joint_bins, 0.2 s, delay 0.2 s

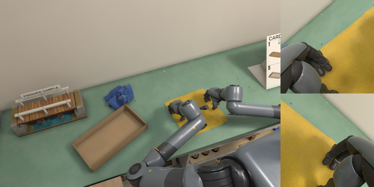R joints 22 43 -48 126 12 -86 66, 504 -108 23, 0 0 -100, 100 -3 0, 43, tips 17 15 124, 26 74 125, 6 74 125, -15 76 121. L joints 33 48 -58 125 18 -83 73, 509 82 26, 0 0 -100, -100 2 0, 40, tips 17 -18 124, 26 -75 125, 6 -75 124, -15 -76 121. Torso joints 655. Camera -50 464 1027, 60 -19 -77, -38 -92 -7

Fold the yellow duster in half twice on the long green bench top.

126 127 126 125 126 132 128 105 128 128 128 128 129 128 128 129 128 128 128 128 126 127 126 125 125 131 128 106 128 128 128 128 128 128 128 128 128 128 128 128 128
